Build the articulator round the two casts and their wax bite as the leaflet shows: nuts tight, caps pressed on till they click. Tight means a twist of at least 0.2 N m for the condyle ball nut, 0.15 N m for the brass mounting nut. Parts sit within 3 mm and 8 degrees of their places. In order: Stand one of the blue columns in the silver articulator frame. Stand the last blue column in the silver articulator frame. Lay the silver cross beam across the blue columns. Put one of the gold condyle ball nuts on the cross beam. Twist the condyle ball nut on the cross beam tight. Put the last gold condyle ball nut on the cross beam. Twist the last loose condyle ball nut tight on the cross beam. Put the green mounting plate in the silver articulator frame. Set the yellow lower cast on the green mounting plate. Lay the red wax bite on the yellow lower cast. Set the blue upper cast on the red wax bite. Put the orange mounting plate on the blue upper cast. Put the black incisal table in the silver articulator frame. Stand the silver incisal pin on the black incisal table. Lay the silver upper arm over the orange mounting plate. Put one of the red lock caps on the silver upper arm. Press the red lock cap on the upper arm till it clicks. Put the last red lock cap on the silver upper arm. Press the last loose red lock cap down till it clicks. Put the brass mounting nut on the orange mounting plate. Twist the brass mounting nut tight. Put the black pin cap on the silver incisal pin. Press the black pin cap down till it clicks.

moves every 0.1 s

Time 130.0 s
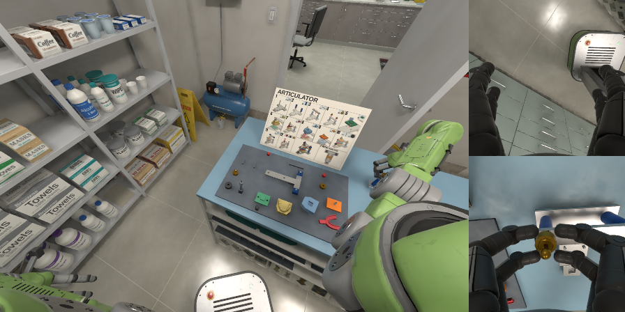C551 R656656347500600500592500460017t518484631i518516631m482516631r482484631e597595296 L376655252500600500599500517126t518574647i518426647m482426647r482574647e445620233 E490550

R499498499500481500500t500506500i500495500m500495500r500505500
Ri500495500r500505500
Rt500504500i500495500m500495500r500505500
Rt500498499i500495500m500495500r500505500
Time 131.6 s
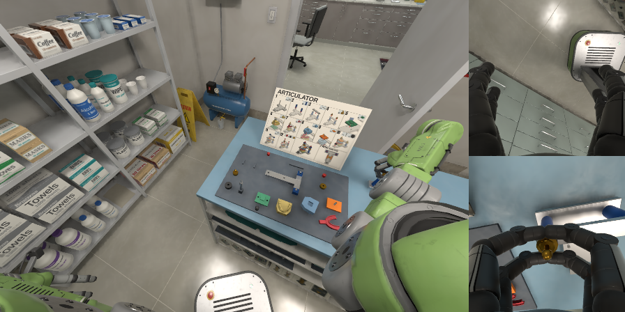C551 R655656347499600500578501437000t518493628i518504629m482505629r482495629e597596296 L376655251500600500599500517126t518574647i518426647m482426647r482574647e445620233 E490550

R499499497500557500500
R499500497499558500500t501516489i500476480m500475479r500526479
R499500497499557500500t501517488r500526478
R498500498500556499500m500474478
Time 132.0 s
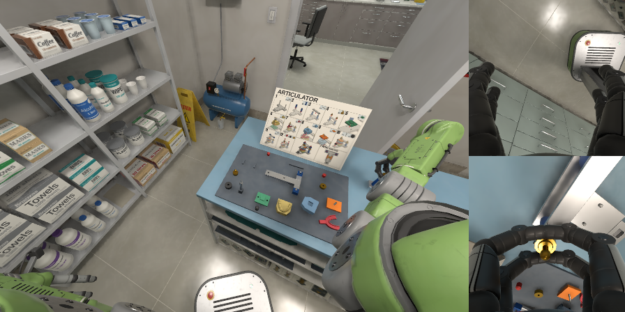C551 R655656347499600500505500400000t519494629i518502629m482505630r482496630e598600296 L376655251500600500599500517126t518574647i518426647m482426647r482574647e445620233 E490550

R498500498500557499500i500477480r500526477
R499500499500557500500t499516488
R500499499500556500500
R500499499499556500500
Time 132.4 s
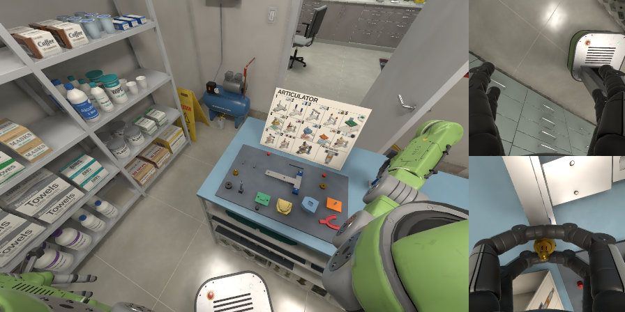C551 R655656347500600500428500430000t518494629i518503629m482505630r482496630e598603297 L376655252500600500598500517126t518574647i518426647m482426647r482574647e445620233 E490550

R501499499499556500500
R501499498500556500500
R501499498500557500500
R501499498500556500500
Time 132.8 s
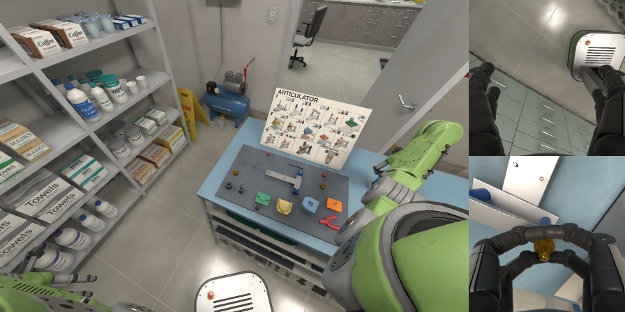C551 R655656347499600500400499507000t518494629i518503629m482505630r482496630e598605297 L376655251500600500599500517126t518574647i518426647m482426647r482574647e445620233 E490550

R501499497500556500500
R501499497500557500500
R501499496499557500500
R500499496499556500500
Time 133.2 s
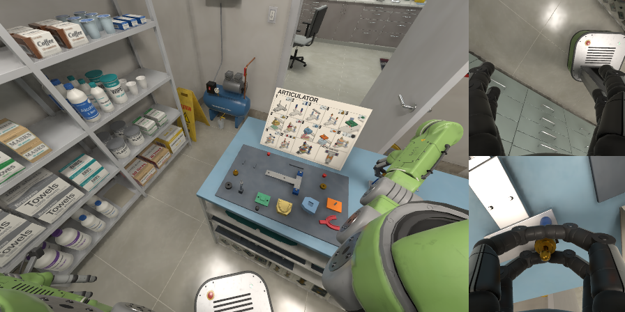C551 R655656347499600500439500579000t518494629i518503629m482505630r482496630e598607297 L376655251500600500599500517126t518574647i518426647m482426647r482574647e445620233 E490550

R500499496500556500500
R499499496500556500500
R499499497500556500500
R499499499500556499500m500473477r500526477
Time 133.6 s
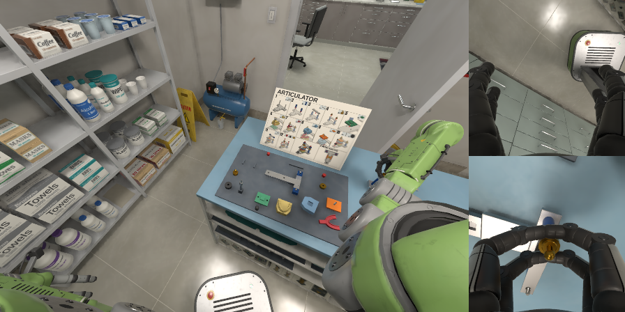C551 R655656347499600500518500598000t518494629i518503629m482505630r482496631e598608297 L376655251500600500598500517126t518574647i518426647m482426647r482574647e445620233 E490550

R500499499500556499500
R500499498500557500500
R500499498500557500500t501517487
R500499498500551500500
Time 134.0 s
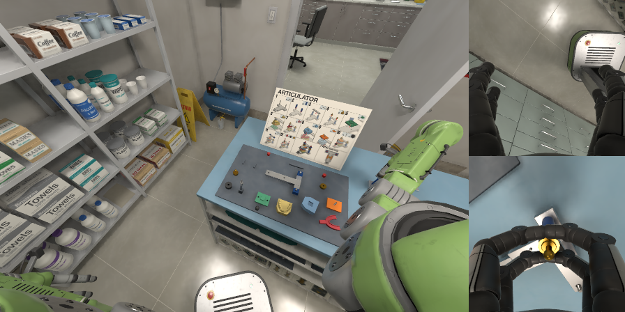C551 R655656347500600500586501552000t518494629i518503629m482504631r482496631e599609297 L376655251500600500599500517126t518574647i518426647m482426647r482574647e445620233 E490550

R500499498500541500500r500527476
R500499497500528500500t500515488i500477481m500475478r500525478
R500499497500514500500t500507494i500489490m500487488r500513488
R500499497501499500500t500495500i500505499m500504497r500496497
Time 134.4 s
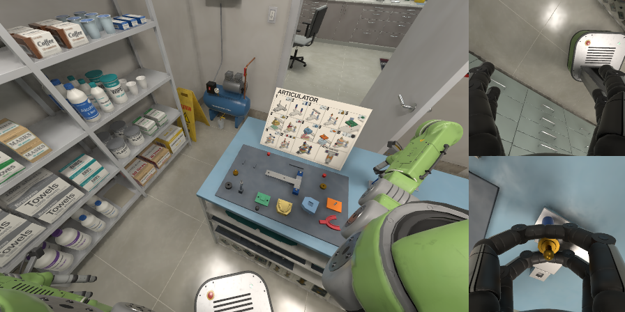C551 R655656347499600499599501510000t519493629i518503629m482504631r482496631e599609297 L376655251500600500599500517126t518574647i518426647m482426647r482574647e445620233 E490550

R500499497501483500500t500490502i500513501m500512500r500488500
R501498497500467500500
R500498497500454500500t499494501i500512502m500510502
R499499498501446500500i500508502
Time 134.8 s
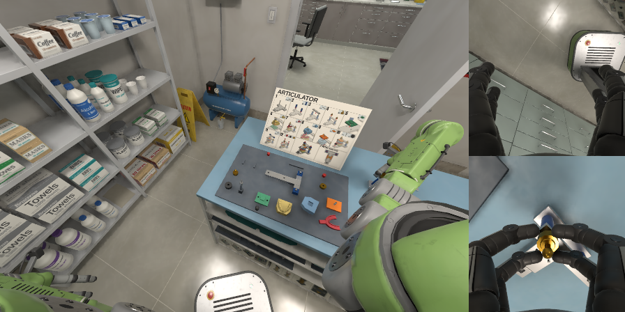C551 R655656347500600500586501552015t519484631i518515630m482515630r482486631e599609297 L376655251500600500599500517126t518574647i518426647m482426647r482574647e445620233 E490550

R499499499501444500500i500503501
R499499500500444500500i500499500r500499500
R499499499500444500500
R499499499500443500500
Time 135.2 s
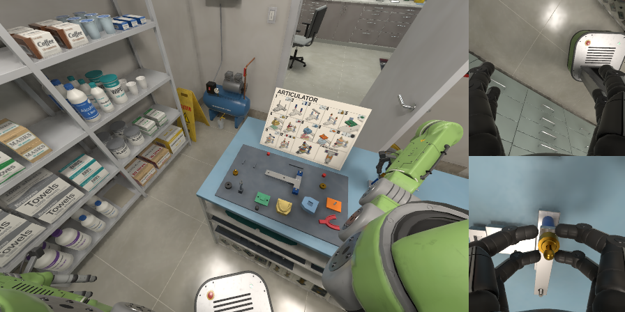C551 R655656347500600500519500598017t518483630i518517631m482516631r482484631e598608297 L376655252500600500599500517126t518574647i518426647m482426647r482574647e445620233 E490550

R499499499501444500500
R499499499501444500500
R499498498500444500500
R499498498500444500500
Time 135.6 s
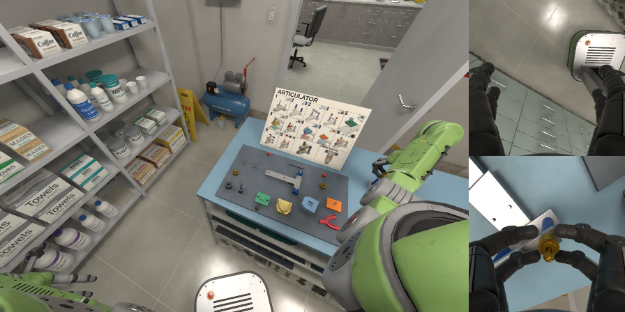C551 R655656347499600500439500579016t518484630i518516631m482516631r482484631e598607297 L376655252500600500599500517126t518574647i518426647m482426647r482574647e445620233 E490550

R499499499500444500500
R499499499500443500500
R499499499500443500500
R499499499501444500500
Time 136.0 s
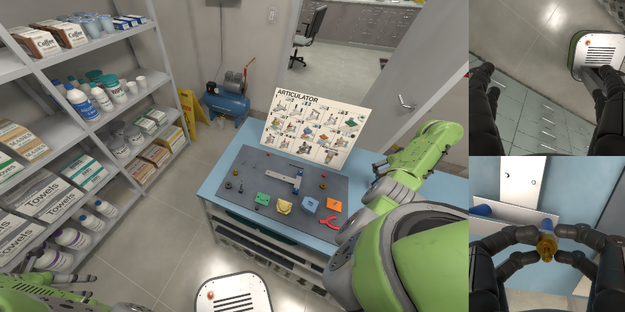C551 R655656347499600500400499507016t518484630i518516631m482516631r482484631e598605297 L376655252500600500599500517126t518574647i518426647m482426647r482574647e445620233 E490550

R499498499501444500500
R499498499500444500500
R499499499500444500500
R499499499501444500500
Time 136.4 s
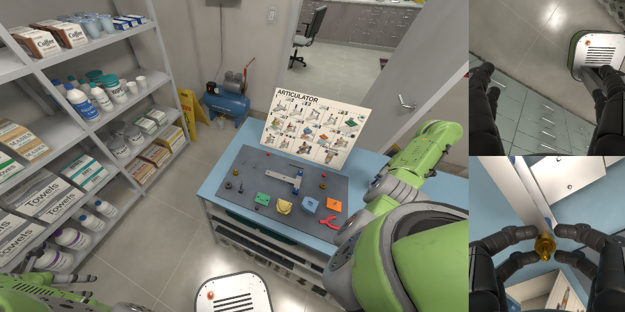C551 R655656347499600499429499430016t518484630i518516631m482516631r482484631e598603297 L376655252500600500599500517126t518574647i518426647m482426647r482574647e445620233 E490550

R499499498501444500500
R500498498501444500500
R499499499501444500500
R499499499500444500500
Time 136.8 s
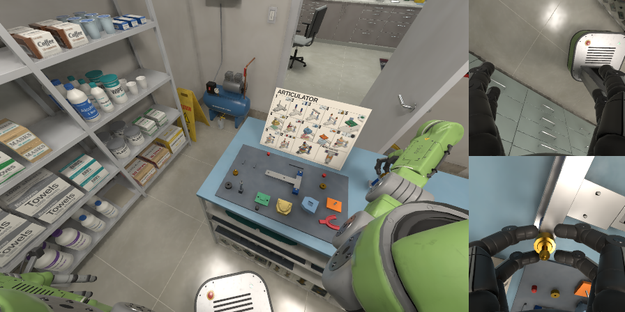C551 R655656347499600500505500400016t518484630i518516631m482516631r482484631e598600296 L376655252500600500599500517126t518574647i518426647m482426647r482574647e445620233 E490550

R499499499500444500500
R500498499501444500500
R499499498501444500500
R499498499501448500500
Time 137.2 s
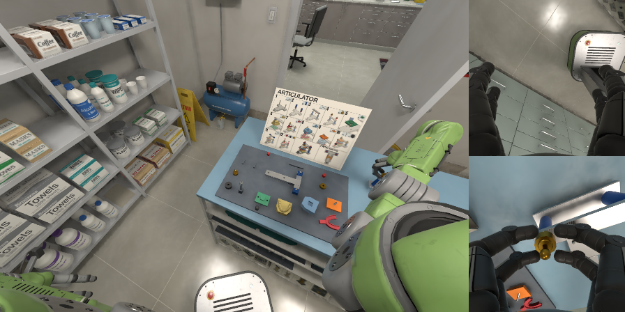C551 R655657347499600500578500437016t518484630i518516631m482516631r482484631e597596296 L376655251500600500599500517126t518574647i518426647m482426647r482574647e445620233 E490550

R499498499501458500500
R499499499500472500500t500505500i500495500m500495500r500505500
R499499498500487500500
Ri500495500m500495500r500505500
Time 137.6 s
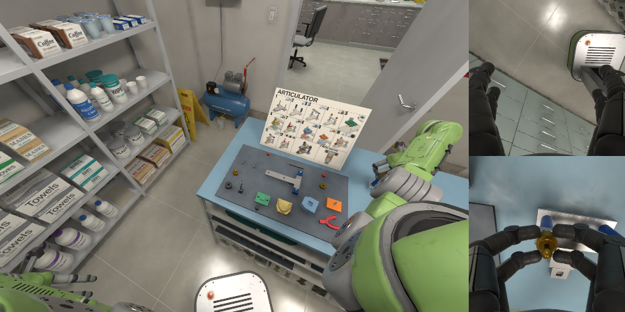C551 R655656347499600500597501477010t518487630i518513631m482513631r482487631e597594296 L376655252500600500599500517126t518574647i518426647m482426647r482574647e445620233 E490550

R499499499t500503500i500495500m500495500r500506500
Rt500503500i500500499m500495500r500505500
Rt500503500m500495500r500505500
Rt500504500m500495500r500505500
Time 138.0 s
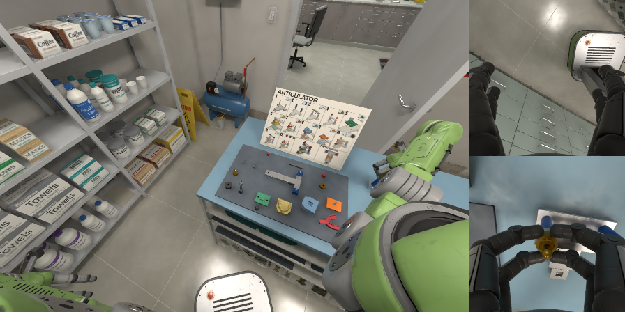C551 R655656347499600500597501476006t518490631i518512631m482508631r482492631e597594296 L376655251500600500599500517126t518574647i518426647m482426647r482574647e445620233 E490550

Rt500504500i500501500m500496500
Rt500504500r500503499
Rt500502498i500496498m500495497r500505496
Rt500509493i500485491m500484489r500517488
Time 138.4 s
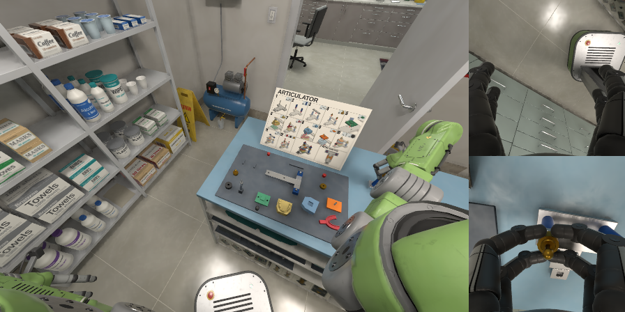C551 R655656347499600500597501476003t518493631i518511630m482506631r482494631e597594296 L376655251500600500599500517126t518574647i518426647m482426647r482574647e445620233 E490550

R500499498500506500500t500516487i500476483m500475480r500525480
R500498497500518500500t500518486i500476482m500473477r500528477
R500498497500532499500i500479485
R500498496500546499500t501514490i500479484m500473478
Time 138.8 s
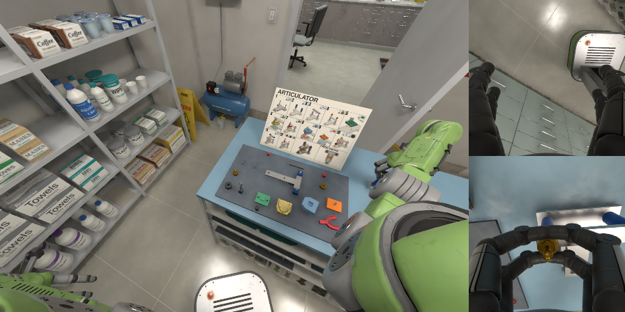C551 R655656347500600500584500445000t518497628i518506628m482505631r482497631e597596296 L376655251500600500599500517126t518574647i518426647m482426647r482574647e445620233 E490550

R499498496500554500500i500478483m500473477
R499499496500557500500t500515488
R499499497500557500500t500515488m500474477r500525477
R499499497500557500500t500514490i500481484m500476480r500523480
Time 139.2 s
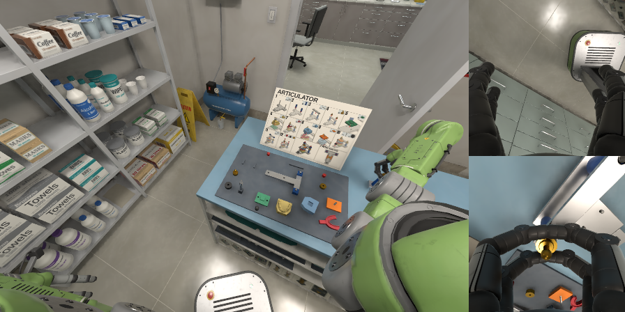C551 R655656347499600500516500401000t519497629i518505629m482505631r482496631e597599296 L376655251500600500599500517126t518574647i518426647m482426647r482574647e445620233 E490550

R499499497500557500500
R499499497500558500500
R499500497499558500500
R499499498499557500500t500516487i500477481m500472475r500528475
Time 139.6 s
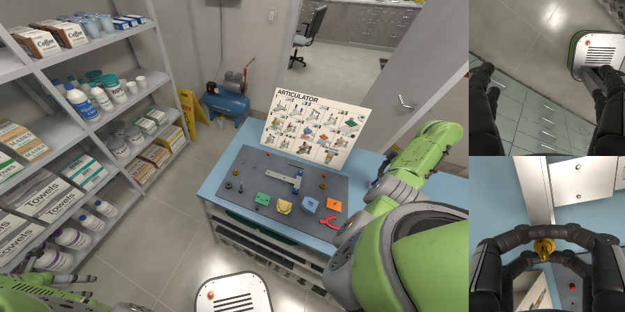C551 R655656347499600500436499423000t519497629i518506629m482504631r482497631e598603297 L376655251500600500599500517126t518574647i518426647m482426647r482574647e445620233 E490550

R500499499500556499500
R501499499500557499500
R501500498500557500500
R501500498500557500500
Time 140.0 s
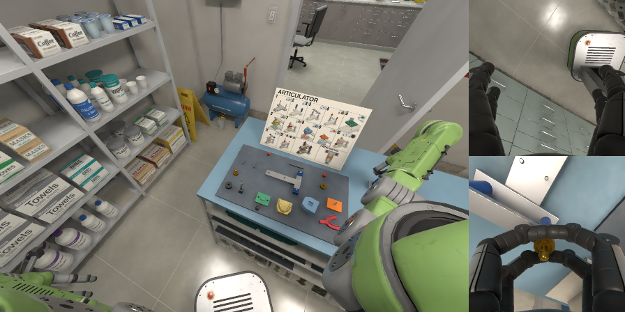C551 R655656347500600500400500496000t519497629i518506629m482505632r482497631e598605296 L376655251500600500599500517126t518574647i518426647m482426647r482574647e445620233 E490550

R501499497500556500500t500512491i500481486m500477482r500520482
R501499497500556500500
R501499497500557500500t500513490m500477481r500521481
R500499496500557500500t499514489i500479484m500475479r500523480
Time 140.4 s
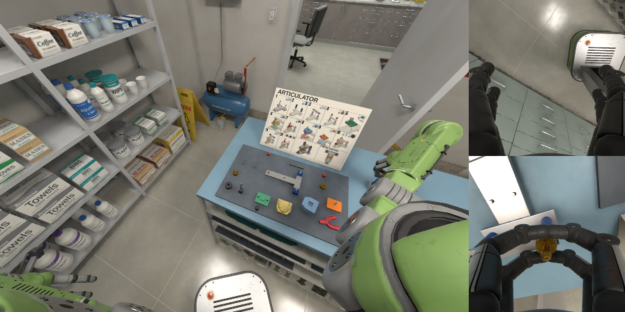C551 R655656347500600500430500572000t519497629i518506629m482505631r482496631e598607297 L376655251500600500599500517126t518574647i518426647m482426647r482574647e445620233 E490550

R499499496500557500500r500524479
R499499497500557501500t500515489i500478483m500474478
R499499497500557500500
R499499497500557500500m500475479
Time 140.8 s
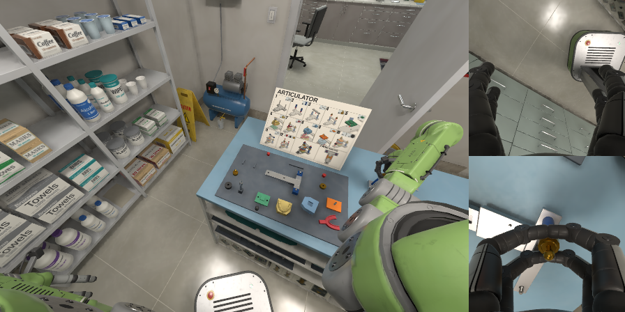C551 R655657347500600500508500600000t519497629i518506629m482504631r482497631e598608297 L376655251500600500599500517126t518574647i518426647m482426647r482574647e445620233 E490550

R499499499500556500500t500516487i500476480m500471475r500528475
R500499499500556500500
R500499498500556500500
R500499498500556500500t500509493i500486490m500482486r500516486
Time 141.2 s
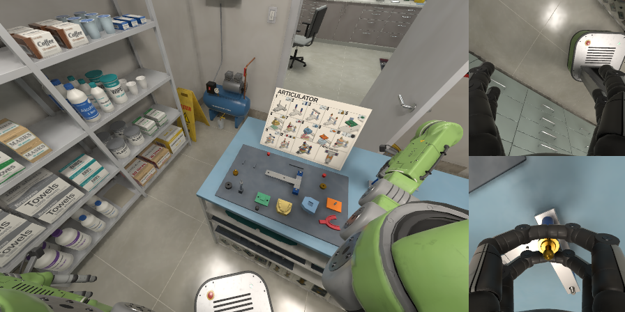C551 R655657347499600500579501561000t519497629i518506630m482505632r482497631e598609297 L376655251500600500599500517126t518574647i518426647m482426647r482574647e445620233 E490550

R500499498500552500500t500507495i500488492m500485489r500514489
R500499498500542500500t500508495
R500499497500528500500t500507495i500489493m500486490r500513490
R500499497500514500500t500500498i500497496m500495494r500505494
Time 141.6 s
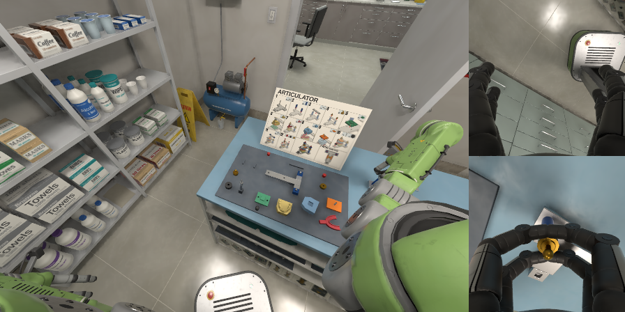C551 R655657347499600500599501511000t519497630i518505630m482505632r482495631e599609297 L376655251500600500599500517126t518574647i518426647m482426647r482574647e445620233 E490550

R500499497500499500500t500491500i500506500m500506498r500494498
R500499497500482500500t500487501i500511501m500510499r500489500
R500499497501467500500
R499499498501454500500t500493501i500509502m500507501
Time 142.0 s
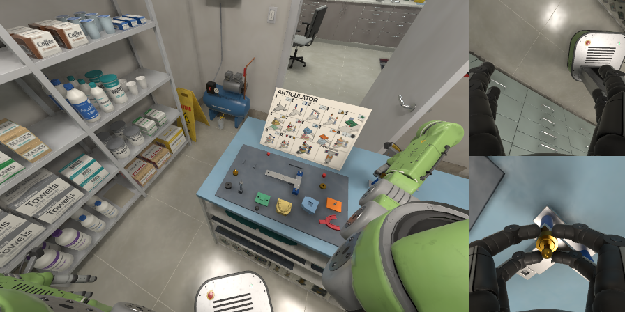C551 R655657346499600500590501543013t519485630i518515630m482514630r482486631e598609297 L376655251500600500599500517126t518574647i518426647m482426647r482574647e445620233 E490550

R498499499501447500500i500503500
R498498500500444500500t500499500i500501500r500499500
R499499499500443500500
R500499499500443500500
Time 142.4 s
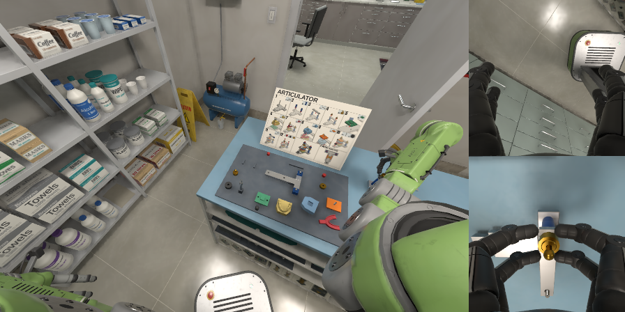C551 R655657347499600500528501596017t519483631i518517631m482516631r482484631e598609297 L376655252500600500599500517126t518574647i518426647m482426647r482574647e445620233 E490550

R499499499501444500500
R499498499501444500500
R499499498500444500500
R499499498500444500500
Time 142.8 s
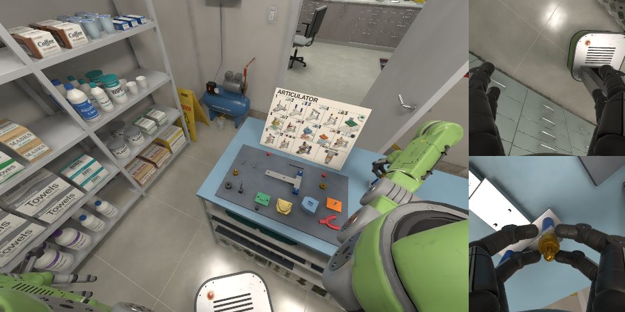C551 R655657347499600500447500585017t519484631i518517631m482516631r482484631e598607297 L376655252500600500599500517126t518574647i518426647m482426647r482574647e445620233 E490550

R499499499501444500500
R499498499501444500500
R499499499500444500500
R499499499500444500500
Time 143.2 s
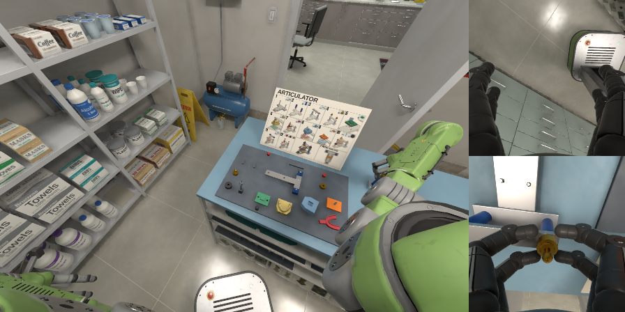C551 R655657347499600500402499517017t519484631i518517631m482516631r482484631e598606297 L376655252500600500599500517126t518574647i518426647m482426647r482574647e445620233 E490550

R499498499501444500500
R499498499501444500500
R499499499500444499500
R499499499500444499500
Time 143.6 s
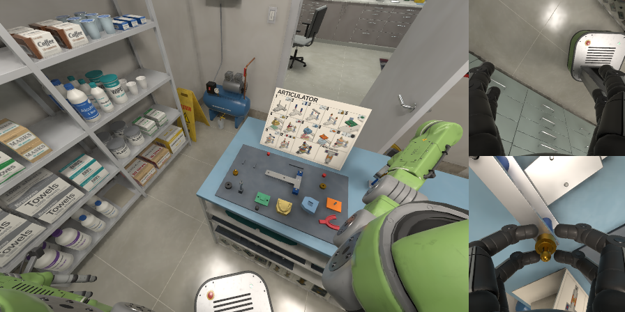C551 R655657347500600500422499438017t519484631i518517631m482516631r482484631e598604297 L376655252500600500599500517126t518574647i518426647m482426647r482574647e445620233 E490550

R499499498501444500500
R499499498501444500500
R499499498500444500500
R499499499500444500500
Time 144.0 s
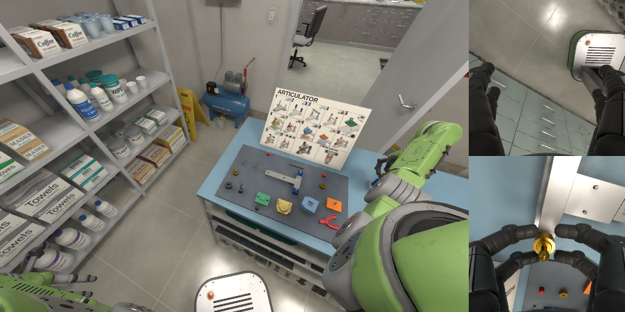C551 R655657347499600500494500400017t519484631i518517631m482516631r482484631e597601296 L376655252500600500599500517126t518574647i518426647m482426647r482574647e445620233 E490550

R500498499500443500500
R499498499501444500500
R499498499501444500500
R499499498500444500500
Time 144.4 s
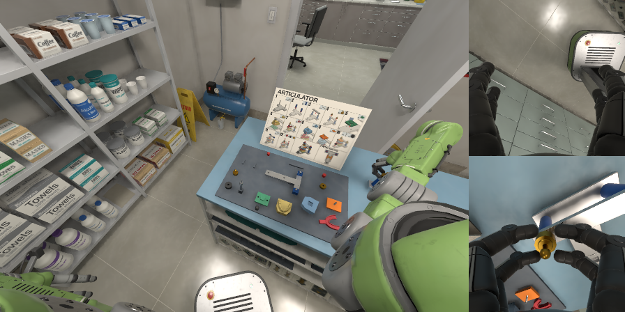C551 R655657347500600500571500429017t519484631i518517631m482516631r482484631e597598296 L376655252500600500599500517126t518574647i518426647m482426647r482574647e445620233 E490550

R499499499500448500500
R499499499501459500500
R499499499501472500500t500506500i500495500m500495500r500505500
R499499499500487500500
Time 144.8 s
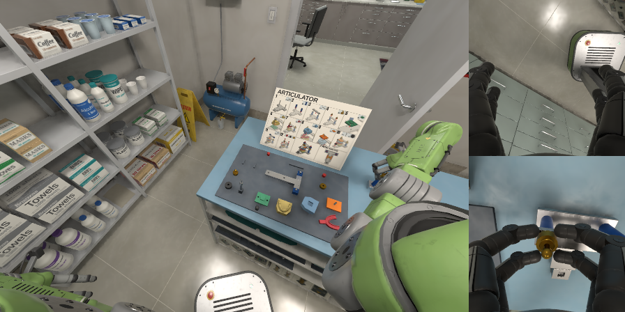C551 R655657347500600500597500476013t519486631i518515631m482514631r482486631e597595296 L376655252500600500599500517126t518574647i518426647m482426647r482574647e445620233 E490550

Ri500495500m500495500r500505500
Rt500504500i500495500m500495500r500505500
Ri500495500m500495500r500505500
Rt500503500i500495500m500495500r500505500
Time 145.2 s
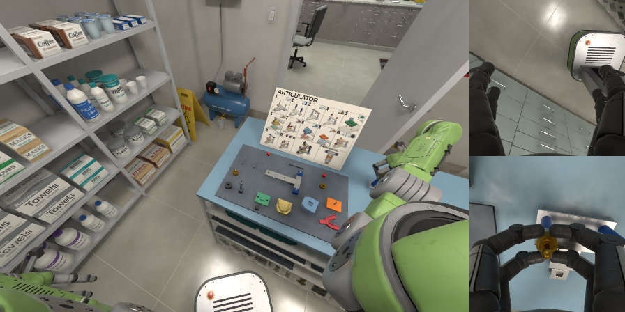C551 R655657347500600500597500476003t519491631i518510631m482508631r482492631e597595296 L376655251500600500599500517126t518574647i518426647m482426647r482574647e445620233 E490550

R499499498t500498500i500500499m500495500r500505500
Rt500505496i500491494m500492494r500509494
Rt500512491i500481486m500483486r500518486
Rt500518486i500473479m500476478r500525477
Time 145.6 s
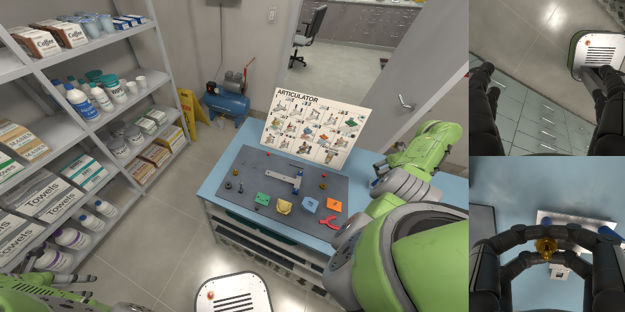C551 R655657347500600500597500476000t519494628i518505628m482506629r482495629e597595296 L376655251500600500599500517126t518574647i518426647m482426647r482574647e445620233 E490550

Rt500516488i500476481m500475480r500525479
R499498497500506500500t499515490i500477483r500524480
R499498497500518500500
R499498498500532500500i500477482r500525480
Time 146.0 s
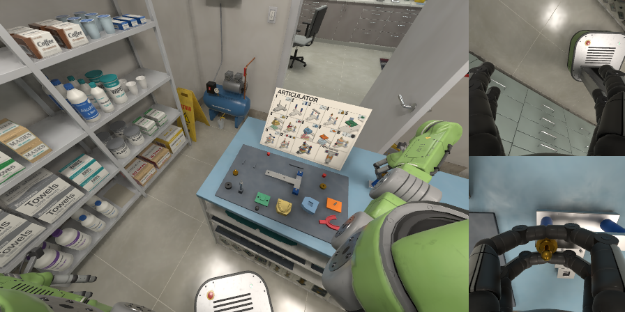C551 R655657347499600500591500459000t518495628i518505629m482505629r482495629e597595296 L376655251500600500599500517126t518574647i518426647m482426647r482574647e445620233 E490550

R499499497500545500500t500515489
R499499497500554499500
R499499497500557499500i500477481m500475480
R498499498500557500500
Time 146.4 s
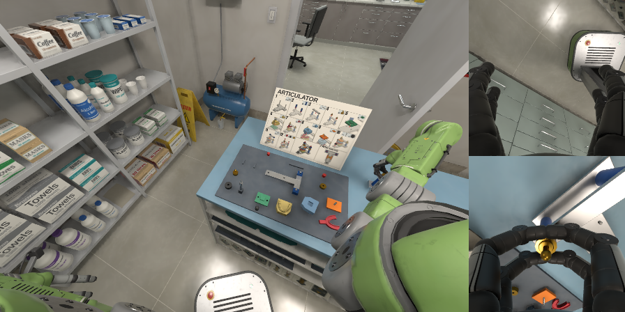C551 R655657347500600500536500407000t518495628i518505629m482505629r482495629e597599296 L376655251500600500599500517126t518574647i518426647m482426647r482574647e445620233 E490550

R499499498500557500500
R499499498500557500500
R499499498500557500500
R499499499499556500500
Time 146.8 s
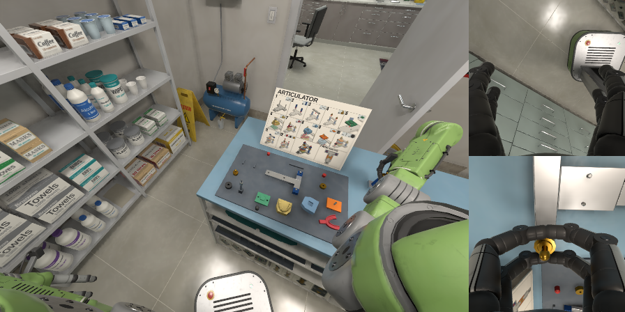C551 R655657347499600500454500411000t518495629i518504629m482505629r482495629e598602296 L376655252500600500599500517126t518574647i518426647m482426647r482574647e445620233 E490550

R500499499499556500500t500516488i500476480m500474480r500526479
R500499498500556499500
R500499498500556499500
R500499498500556500500t500516487m500473479r500527478
